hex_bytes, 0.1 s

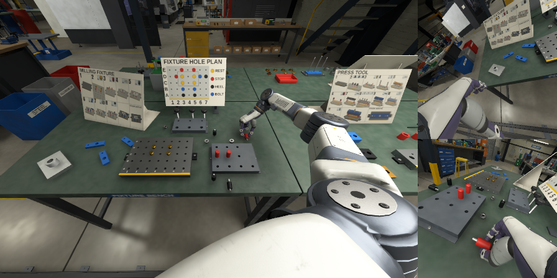R 206 541 544, 1 93 -37, -100 0 -3, 6, tips 15 32 124, 15 62 125, 7 43 66, -10 40 59, -21 39 53. L -579 280 24, 0 100 0, 47 0 -88, 96, tips 15 12 123, 21 -106 124, 4 -106 125, -13 -107 122, -28 -104 102. Base. Head -28 47. Camera 1416, 0 73 69, 100 0 0

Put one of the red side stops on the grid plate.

80A8007DA800800800FFF80080080080080080080180E7EF8008008007FA80E7F7800800800800800800000800800800800800800800800800800800800800800800800800800800800
